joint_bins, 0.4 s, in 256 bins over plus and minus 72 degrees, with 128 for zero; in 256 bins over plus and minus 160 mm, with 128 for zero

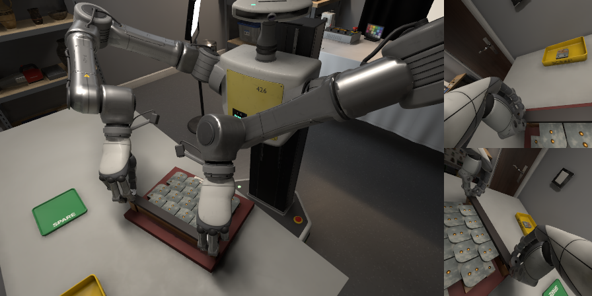R joints 113 60 -103 105 -87 41 -143, 593 -67 85, 0 0 -100, 82 57 0, 17, tips 16 34 134, 26 68 136, 7 66 134, -11 46 61. L joints 126 61 -120 137 74 -74 133, 563 186 83, 0 -1 -100, -82 -57 1, 18, tips 16 -33 134, 26 -68 135, 6 -68 135, -11 -46 61. Torso joints 556. Base. Camera 772 408 589, -58 -50 -64, -63 78 -4

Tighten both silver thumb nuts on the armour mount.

139 118 122 132 110 149 190 6 127 128 128 128 128 128 128 128 128 128 128 128 123 142 125 132 105 149 92 7 128 128 128 128 128 128 128 128 128 128 128 128 128 128 128 128
